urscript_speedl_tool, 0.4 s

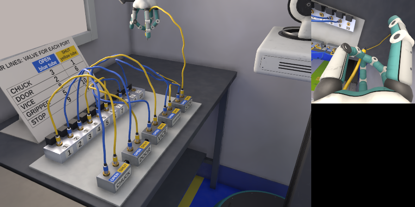R -44 286 1201, -1 100 -1, 90 1 44, 0, tips 0 -7 133, 89 -29 145, 4 3 131, -6 8 132, -89 -29 145. Base. Camera 1442, 0 47 88, 100 1 0

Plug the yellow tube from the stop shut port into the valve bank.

speedl(in_tool([-0.134, -0.212, -0.052, 0.02, -0.01, 0.71]), a=5)
rq_move(255)
set_thumb([0.000, 0.000, 0.000])
set_index([0.000, 0.000, 0.000])
set_middle([0.000, 0.000, 0.000])
set_ring([0.000, 0.000, 0.000])
set_little([0.000, 0.000, 0.000])
set_base([0.000, 0.000, 0.000])
